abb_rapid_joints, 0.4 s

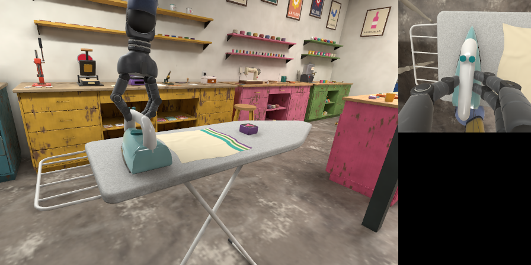R joints -39 135 3 86 -38 37 -102, 779 -690 1013, 8 7 -99, -70 -71 -11, 24, tips 0 -20 176, 15 26 178, -15 26 178. Torso joints 689. Camera 478 -129 1167, 17 -93 -31, -98 -20 5
MoveAbsJ [-39.4,134.9,3.1,86.2,-38.4,36.6,-101.8], vmax, fine, tool0;
g_MoveTo 23.5;
Set_thumb [0.0,-20.1,176.1];
Set_index [15.2,26.1,177.7];
Set_middle [-15.2,25.8,177.6];
Set_torso [688.5];

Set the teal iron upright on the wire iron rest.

MoveAbsJ [-39.0,137.2,4.4,85.3,-39.3,38.7,-100.5], vmax, fine, tool0;
g_MoveTo 8.5;
Set_thumb [0.0,1.6,166.2];
Set_index [15.2,8.8,172.2];
Set_middle [-15.2,8.1,171.8];
